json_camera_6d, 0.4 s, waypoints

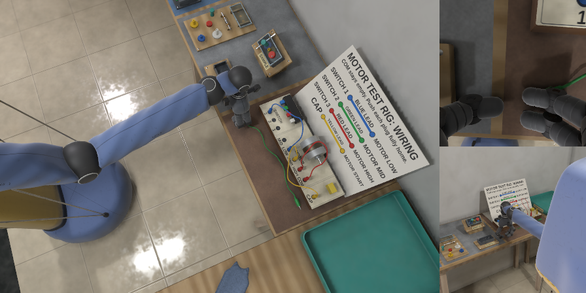R 62 -127 1157, 1 29 96, 39 88 -27, 20, tips 0 -22 159, 15 20 160, -15 20 160. Base. Camera 1081, 0 -29 -96
{"arm": {"position": [0.062, -0.127, 1.157], "rotation": [0.919, -0.380, 0.105, 0.394, 0.879, -0.268], "gripper": 0.020, "thumb": [0.000, -0.022, 0.159], "index": [0.015, 0.020, 0.160], "middle": [-0.015, 0.020, 0.160]}, "base": [0.000, 0.000, 0.000]}

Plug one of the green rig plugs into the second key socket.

{"arm": {"position": [0.064, -0.122, 1.135], "rotation": [0.994, -0.110, -0.026, 0.099, 0.958, -0.270], "gripper": 0.020, "thumb": [0.000, -0.022, 0.158], "index": [0.015, 0.020, 0.160], "middle": [-0.015, 0.020, 0.160]}, "base": [0.000, 0.000, -0.001]}
